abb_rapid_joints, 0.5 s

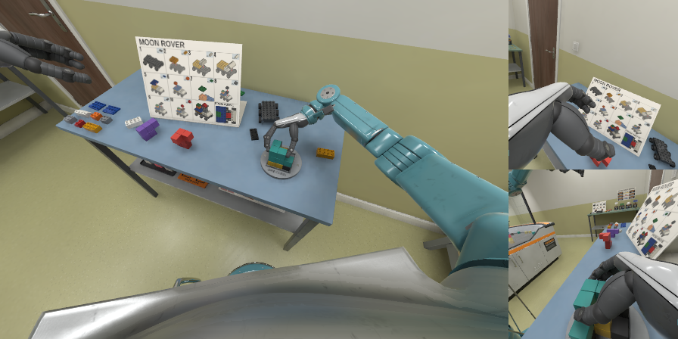R joints 60 29 -48 56 111 -87 -29, 489 -143 88, -64 39 -66, 51 86 0, 51, tips 15 10 125, 21 75 126, 4 76 125. L joints 102 81 -78 122 70 -48 99, 529 272 363, 38 -72 -58, -88 -47 0, 74, tips 15 -3 124, 21 -92 126, 4 -91 125. Torso joints 304. Base. Camera 139 -11 526, 55 -8 -83, -15 -99 0
T_ROB_R: MoveAbsJ [60.3,29.0,-48.4,56.3,110.7,-87.2,-28.5], vmax, fine, tool0;
T_ROB_R: g_MoveTo 50.9;
T_ROB_R: Set_thumb [15.1,9.9,124.5];
T_ROB_R: Set_index [21.3,75.4,125.8];
T_ROB_R: Set_middle [4.0,76.1,125.4];
T_ROB_L: MoveAbsJ [101.7,80.6,-77.6,122.5,70.5,-47.6,99.2], vmax, fine, tool0;
T_ROB_L: g_MoveTo 73.9;
T_ROB_L: Set_thumb [15.0,-2.5,124.4];
T_ROB_L: Set_index [21.4,-91.6,125.6];
T_ROB_L: Set_middle [3.9,-91.3,125.1];
Set_torso [303.7];
Set_base [0.0,0.0,0.0];

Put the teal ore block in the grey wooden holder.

T_ROB_R: MoveAbsJ [60.2,29.0,-48.4,56.3,110.8,-87.2,-28.6], vmax, fine, tool0;
T_ROB_R: g_MoveTo 62.7;
T_ROB_R: Set_thumb [15.0,3.0,124.5];
T_ROB_R: Set_index [21.3,84.0,125.9];
T_ROB_R: Set_middle [4.0,84.6,125.6];
T_ROB_L: MoveAbsJ [89.2,72.2,-82.0,129.3,34.8,-58.1,131.9], vmax, fine, tool0;
T_ROB_L: g_MoveTo 84.9;
T_ROB_L: Set_thumb [15.0,3.2,124.3];
T_ROB_L: Set_index [21.4,-97.1,125.4];
T_ROB_L: Set_middle [4.0,-96.8,124.8];
Set_base [0.1,0.1,0.0];
